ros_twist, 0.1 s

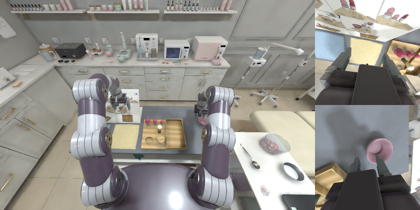R 532 -347 88, -3 -15 -99, -23 -96 15, 48. L 530 264 204, 0 0 -100, 0 -100 0, 94. Base. Head 0 48. Camera 23 0 803, 67 0 -75, 0 -100 0

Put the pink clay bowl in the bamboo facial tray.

right_twist: {linear: {x: 0.000, y: 0.000, z: -0.099}, angular: {x: 0.00, y: 0.00, z: 0.00}}
right_gripper: {position: 0.030}
left_twist: {linear: {x: 0.000, y: 0.000, z: 0.000}, angular: {x: 0.00, y: 0.00, z: 0.00}}
left_gripper: {position: 0.094}
cmd_vel: {linear: {x: 0.000, y: 0.000}, angular: {z: 0.00}}
head: {pan: 0.00, tilt: 0.00}
